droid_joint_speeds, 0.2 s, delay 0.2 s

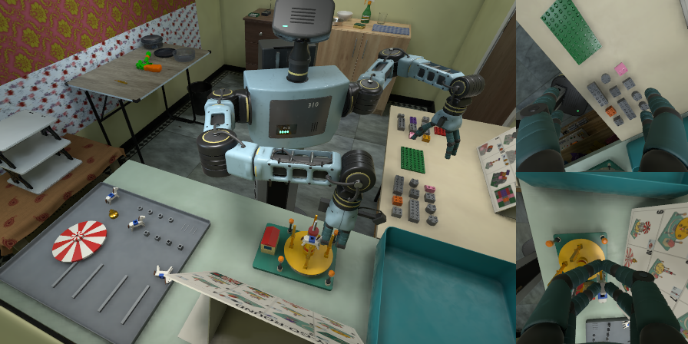R joints 98 12 -88 79 92 -97 96, 497 -6 985, 7 -6 -100, 88 -47 9, 0, tips 19 -5 130, 19 6 130, -19 11 131, -19 -8 131. L joints 84 142 -74 131 -78 96 14, 169 506 976, 0 -1 -100, 92 39 0, 112, tips 19 66 131, 19 -66 131, -19 -66 131, -19 66 131. Torso joints 644. Base. Camera 838 -254 1575, -72 12 -69, 16 99 1

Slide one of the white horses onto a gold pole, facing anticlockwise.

[-0.01, -0.03, 0.00, -0.04, -0.01, 0.00, -0.01, 1.00, 0.000, 0.000, 0.000, 0.000, 0.000, 0.000, 0.000, 0.000, 0.000, 0.000, 0.000, 0.000, 0.00, 0.00, 0.00, 0.00, 0.00, 0.00, 0.00, 0.00, 0.000, 0.000, 0.000, 0.000, 0.000, 0.000, 0.000, 0.000, 0.000, 0.000, 0.000, 0.000, 0.000, 0.000, 0.000, 0.00]
